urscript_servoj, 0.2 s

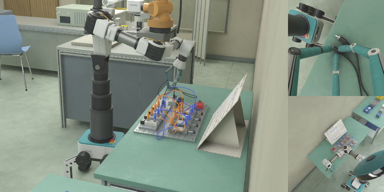R joints 75 15 -89 95 93 -88 89, 457 76 16, -34 6 -94, 92 -16 -34, 12, tips 0 -14 198, 11 6 198, -10 6 198. Torso joints 342. Base. Camera 683 -2142 787, -17 92 -36, 98 19 3
servoj([1.3070, 0.2632, -1.5493, 1.6504, 1.6159, -1.5427, 1.5537])
rq_move(238)
set_thumb([0.000, -0.014, 0.198])
set_index([0.011, 0.006, 0.198])
set_middle([-0.010, 0.006, 0.198])
set_torso([0.342])
set_base([0.000, 0.000, 0.0000])

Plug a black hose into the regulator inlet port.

servoj([1.3015, 0.2648, -1.5532, 1.6574, 1.6097, -1.5373, 1.5589])
rq_move(255)
set_thumb([0.000, -0.012, 0.199])
set_index([0.008, 0.004, 0.198])
set_middle([-0.006, 0.004, 0.198])
set_base([0.000, 0.000, 0.0001])
